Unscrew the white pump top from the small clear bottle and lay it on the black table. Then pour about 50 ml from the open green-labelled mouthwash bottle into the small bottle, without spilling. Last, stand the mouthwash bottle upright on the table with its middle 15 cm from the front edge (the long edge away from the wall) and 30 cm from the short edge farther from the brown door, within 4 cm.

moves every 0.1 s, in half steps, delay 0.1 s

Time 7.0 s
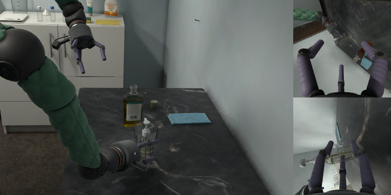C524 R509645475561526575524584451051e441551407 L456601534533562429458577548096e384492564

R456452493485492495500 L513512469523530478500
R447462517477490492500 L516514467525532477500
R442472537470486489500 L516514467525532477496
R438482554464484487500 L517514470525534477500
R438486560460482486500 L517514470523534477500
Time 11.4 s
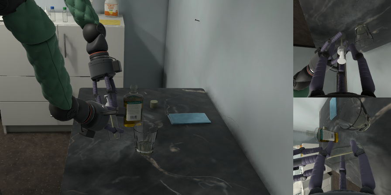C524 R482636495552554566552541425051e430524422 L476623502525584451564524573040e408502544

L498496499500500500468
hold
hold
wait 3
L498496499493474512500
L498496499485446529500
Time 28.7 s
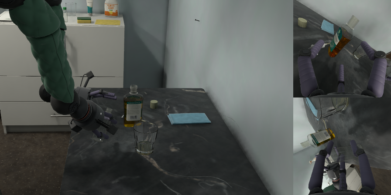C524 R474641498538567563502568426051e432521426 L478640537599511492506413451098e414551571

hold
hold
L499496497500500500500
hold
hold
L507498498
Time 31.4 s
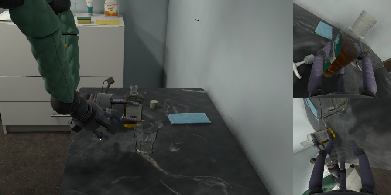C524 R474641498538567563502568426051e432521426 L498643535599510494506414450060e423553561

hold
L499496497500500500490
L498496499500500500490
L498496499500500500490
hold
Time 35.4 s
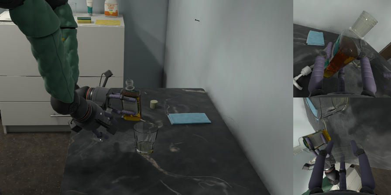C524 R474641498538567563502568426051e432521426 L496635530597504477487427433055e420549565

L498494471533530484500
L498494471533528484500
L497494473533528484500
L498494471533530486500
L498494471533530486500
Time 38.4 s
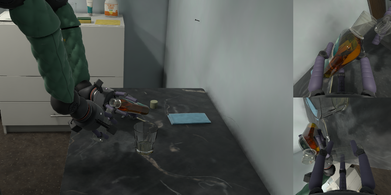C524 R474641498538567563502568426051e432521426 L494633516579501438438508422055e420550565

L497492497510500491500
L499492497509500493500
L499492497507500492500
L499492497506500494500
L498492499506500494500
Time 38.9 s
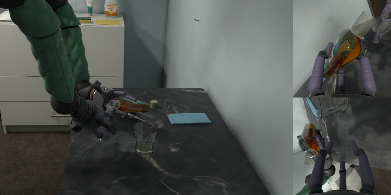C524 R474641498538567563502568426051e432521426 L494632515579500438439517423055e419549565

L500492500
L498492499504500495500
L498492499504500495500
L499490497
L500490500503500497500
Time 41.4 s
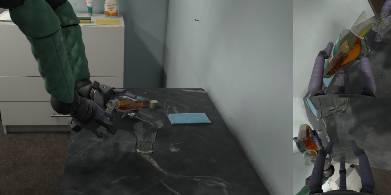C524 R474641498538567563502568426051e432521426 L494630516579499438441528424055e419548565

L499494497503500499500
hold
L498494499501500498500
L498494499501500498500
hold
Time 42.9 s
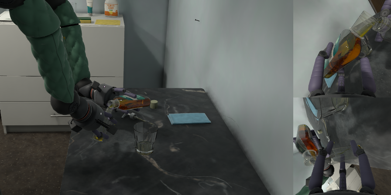C524 R474641498538567563502568426051e432521426 L494629516578498438442531425055e419548565

hold
hold
L498494499
L498494499501500498500
hold
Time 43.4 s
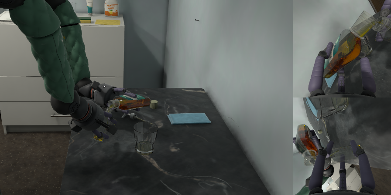C524 R474641498538567563502568426051e432521426 L495629516578498438442532425055e419548565

hold
L499494497503500499500
hold
hold
L499494497501500498500
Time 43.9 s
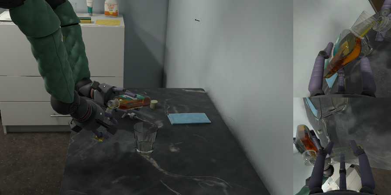C524 R474641498538567563502568426051e432521426 L495629516578498438442533426055e419547565

hold
hold
hold
hold
hold
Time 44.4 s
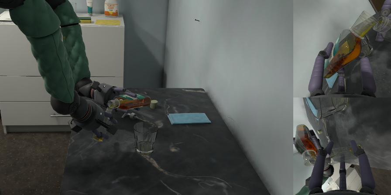C524 R474641498538567563502568426051e432521426 L495629516578498438442534426055e419547565

hold
hold
hold
hold
hold
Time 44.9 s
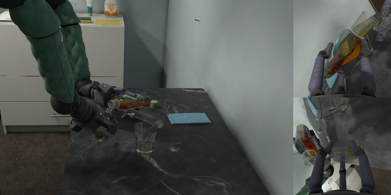C524 R474641498538567563502568426051e432521426 L495629516578498438442534426055e419547565

hold
hold
hold
hold
hold
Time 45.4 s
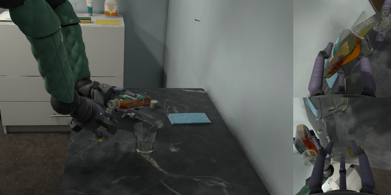C524 R474641498538567563502568426051e432521426 L495629516578498438442534426055e419547565

hold
hold
hold
hold
hold
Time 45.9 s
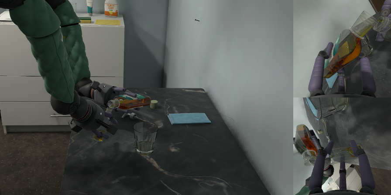C524 R474641498538567563502568426051e432521426 L495629516578498438442534426055e419547565

L498494499503500499500
hold
hold
hold
L499494497501500498500
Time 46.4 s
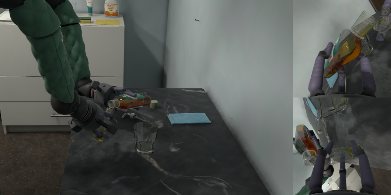C524 R474641498538567563502568426051e432521426 L495629516578498438442535426055e419547565

hold
hold
L499494497503500499500
hold
hold
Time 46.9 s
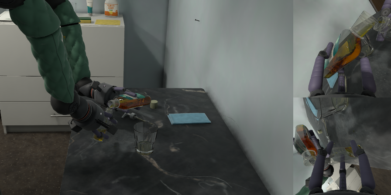C524 R474641498538567563502568426051e432521426 L495629516578498438443535426055e419547565

hold
hold
hold
hold
hold
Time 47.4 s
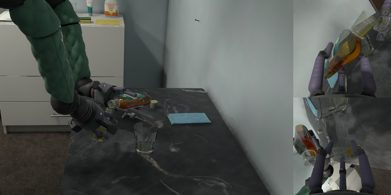C524 R474641498538567563502568426051e432521426 L495628516578498438443536426055e419547565

hold
hold
hold
hold
hold
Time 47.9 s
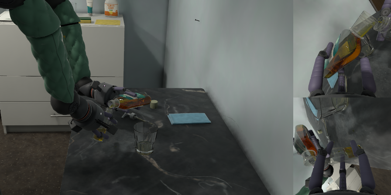C524 R474641498538567563502568426051e432521426 L495628516578498438443536426055e419547565

hold
hold
hold
L498494499501500498500
hold
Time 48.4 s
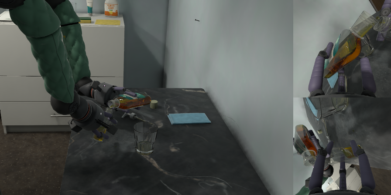C524 R474641498538567563502568426051e432521426 L495628516578498438443536426055e419547565

hold
L499494497501500498500
hold
hold
hold
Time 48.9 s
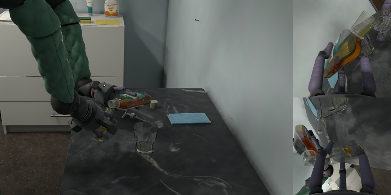C524 R474641498538567563502568426051e432521426 L495628516578498438443537426055e419547565

hold
hold
hold
hold
hold
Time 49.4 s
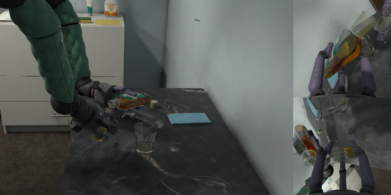C524 R474641498538567563502568426051e432521426 L495628516578498438443537426055e419547565

hold
hold
L496496499
hold
hold
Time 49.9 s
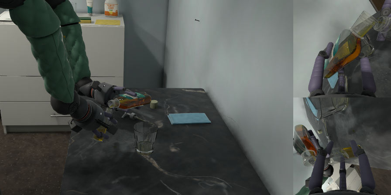C524 R474641498538567563502568426051e432521426 L495628516578498438443537426055e419547565

hold
L499496497
L499498497499500502500
L497500497499500504500
L497500497496500505500
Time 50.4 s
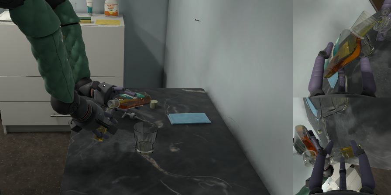C524 R474641498538567563502568426051e432521426 L495628516578498438443537426055e419547565

L495502496494500504500
L497502497494500506500
L497504497494500506500
L497504497493500508500
L496504494490500509500
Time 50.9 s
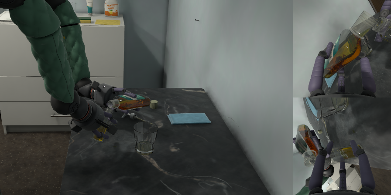C524 R474641498538567563502568426051e432521426 L494629516578498438442531425055e419548565

L496506494490500509500
L496506494490500511500
L495508496488500510500
L495508496487500512500
L494508494486500514500
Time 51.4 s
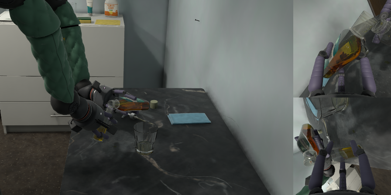C524 R474641498538567563502568426051e432521426 L494631515579500438440522423055e419549565

L496506494486500514500
L496506494486500514500
L496506494487500512500
L495504496490500509500
L495502496494500506500
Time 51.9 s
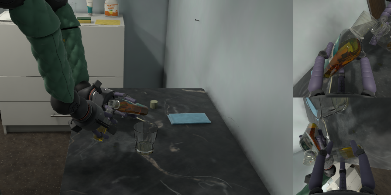C524 R474641498538567563502568426051e432521426 L493634515578501438438507422055e419550565

hold
hold
hold
hold
hold
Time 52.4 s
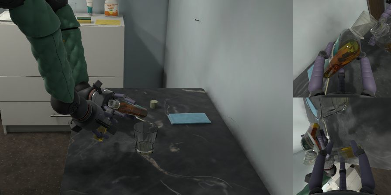C524 R474641498538567563502568426051e432521426 L493635514578502438438503422055e419551565

hold
hold
hold
hold
hold
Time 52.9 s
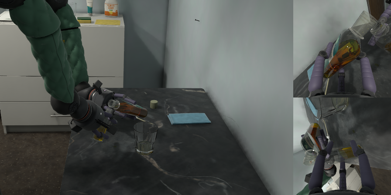C524 R474641498538567563502568426051e432521426 L493635514578502438438503422055e419551565

hold
hold
hold
hold
hold
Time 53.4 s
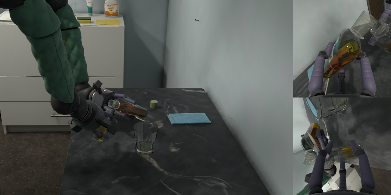C524 R474641498538567563502568426051e432521426 L493635514578502438438503422055e419551565

hold
hold
hold
hold
hold
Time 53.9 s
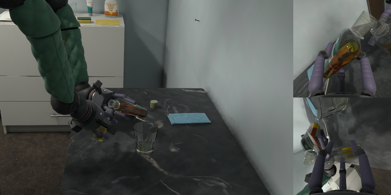C524 R474641498538567563502568426051e432521426 L493635514578502438438503422055e419551565

hold
hold
L502494501497500501500
L502492505494500506500
L504490512487500512500
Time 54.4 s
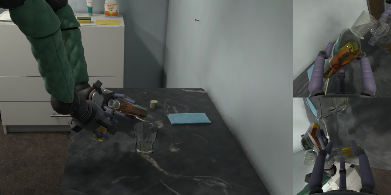C524 R474641498538567563502568426051e432521426 L493635514578502438438503422055e419551565

R499496497 L501490520483500517500
R505496491503500497500 L495490530477500523500
R512496483504502495500 L488490538471500528500
R525496471510502489500 L479492548467500533500
R536494458514504484500 L470494553465500532500
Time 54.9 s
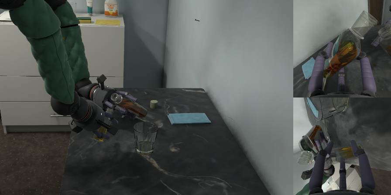C524 R475641497539566564503568427051e433521425 L493634519578503438439484422055e418549568

R550494444520504480500 L464496557464500534500
R563492431524506475500 L461496556464500534500
R570494423527508472500 L461496556464500534500
R573494422528508470500 L461496556466500535500
R571496426527508472500 L460496558464500534500
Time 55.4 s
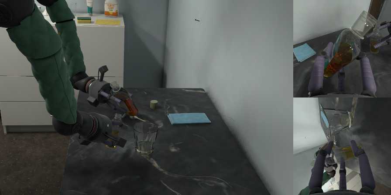C524 R486641486550551570511576436051e436529414 L486633531577506437447451431055e412546575

R568500435525506473500 L462496559464500534500
R560510452521504478500 L460498558465500532500
R551518470515504482500 L461502554467502533500
R540524489 L468508548471500528500
R526528503504502495500 L472518541477500523500
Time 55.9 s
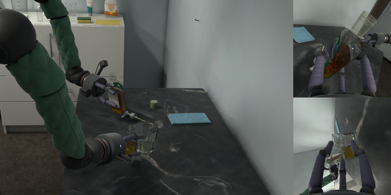C524 R500642474560530575523583449051e439544404 L479634543575509435462425446055e405545582

R518526509503502497500 L479528529481500517500
R510522508 L484534520488500510500
R505516504 L493534508494500506500
L495528502
R499502497 L498520499
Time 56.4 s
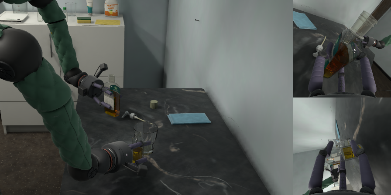C524 R504648476561526575524584451051e440552406 L475640549574509433472414457055e402551585

L499510497
L499504497
R498498499
hold
hold
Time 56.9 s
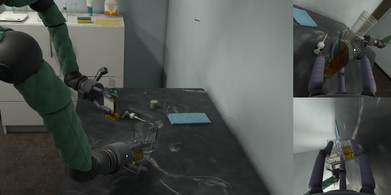C524 R504648475561526575524583451051e440552406 L475643549574510433472414457055e402554585

hold
R498498499500500500526 L499498497500500500533
hold
hold
hold
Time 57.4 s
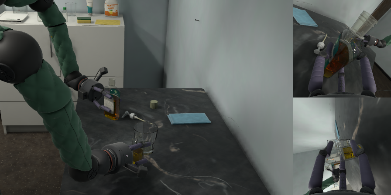C524 R504648475561526574524583450053e440552406 L475643549574510433472414457055e402554585

hold
hold
hold
hold
R497496497 L496496499
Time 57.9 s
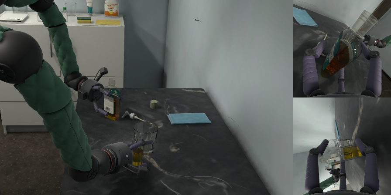C524 R504649476561526574524583450077e440552406 L475643549574510433472414457088e402554585

R492494493 L492494505
R486492484 L483494511
R476486472 L470492523
R467480461 L458490534
R459472449 L448486545
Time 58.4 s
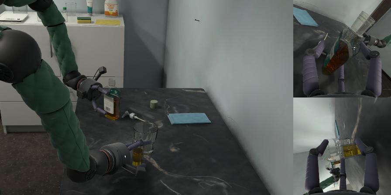C524 R502648474561526574524583450077e440551404 L473643551574510433472414457088e400554586

R455462443 L442480549
R455446443 L444466548
R454432445 L448452543
R457424448 L457438536
R462422452 L465430528
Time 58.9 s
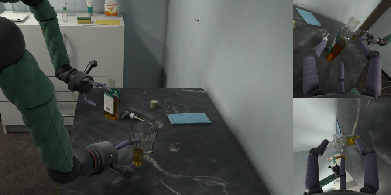C524 R494640463562526574524583450077e435542395 L462638560574510433472414457088e392549591

R469436463 L476436519
R480450474 L483450511
R488470485 L490470505
L495484502
hold
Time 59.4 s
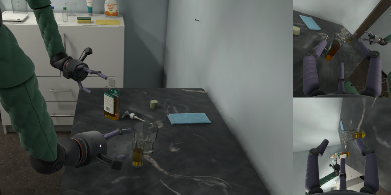C524 R488628456562526574524583450077e430530389 L457628565574510433472414457088e387539593

R499496497
hold
hold
hold
hold
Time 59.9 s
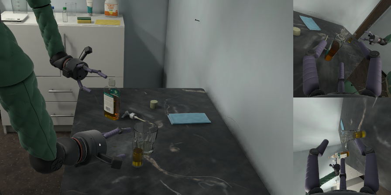C524 R488628456561526574524583450077e430530388 L457627565574510433472414457088e387538593

hold
hold
hold
hold
hold
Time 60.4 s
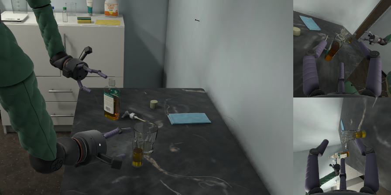C524 R488628456561526574524583450077e430530388 L457627565574510433472414457088e387538593

hold
hold
hold
hold
hold
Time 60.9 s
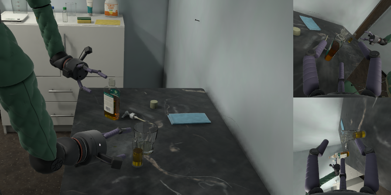C524 R488628456561526574524583450077e430530388 L457627565574510433472414457088e387538593

done
